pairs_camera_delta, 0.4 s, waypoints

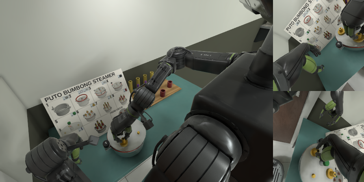R -58 208 593, 5 79 62, -96 20 -18, 1, tips 11 36 124, 18 59 125, 6 45 70, -9 40 63, -21 40 56. L -218 240 521, 6 78 62, 35 57 -75, 41, tips 15 -19 124, 23 -75 125, 6 -75 125, -10 -40 66, -22 -39 60. Base. Camera 1470, -6 -78 -62

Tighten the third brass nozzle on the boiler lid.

R: position x=+0 y=+0 z=+0 rotation rx=+0.0 ry=+0.1 rz=+0.0 grip=+8 thumb thumb_x=+6 thumb_y=-6 thumb_z=+0 index index_x=-3 index_y=+6 index_z=+0 middle middle_x=+0 middle_y=+0 middle_z=-1 ring ring_x=+0 ring_y=+0 ring_z=-1 little little_x=+0 little_y=+1 little_z=+0 | L: position x=+0 y=+0 z=+0 rotation rx=+0.0 ry=+0.0 rz=+0.1 grip=+1 thumb thumb_x=+0 thumb_y=+0 thumb_z=+0 index index_x=+0 index_y=+1 index_z=+0 middle middle_x=+0 middle_y=+0 middle_z=+0 ring ring_x=+0 ring_y=+0 ring_z=-1 little little_x=+0 little_y=+1 little_z=+0 | base forward=+0 left=+1 turn_left=+0.0
